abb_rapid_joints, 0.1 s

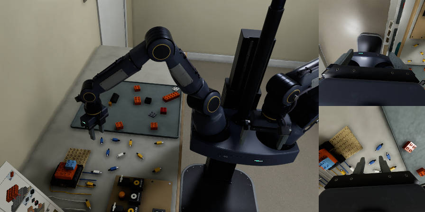R joints 46 19 -33 91 7 53 38, 190 -633 90, 0 0 -100, -90 44 0, 42. L joints -42 20 10 100 -16 77 58, 308 -21 264, 0 0 -100, 0 -100 0, 110. Torso joints 480. Base. Camera 945 -304 906, -77 -7 -64, -12 99 4
T_ROB_R: MoveAbsJ [46.0,19.5,-32.5,91.0,6.9,52.7,37.6], vmax, fine, tool0;
T_ROB_R: g_MoveTo 41.6;
T_ROB_L: MoveAbsJ [-42.3,19.9,9.8,99.7,-15.9,77.4,57.7], vmax, fine, tool0;
T_ROB_L: g_MoveTo 110.0;
Set_torso [480.0];
Set_base [0.0,0.0,0.0];

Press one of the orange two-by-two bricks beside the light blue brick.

T_ROB_R: MoveAbsJ [46.9,17.4,-35.0,95.7,7.7,50.5,41.8], vmax, fine, tool0;
Set_base [-0.2,0.0,0.0];
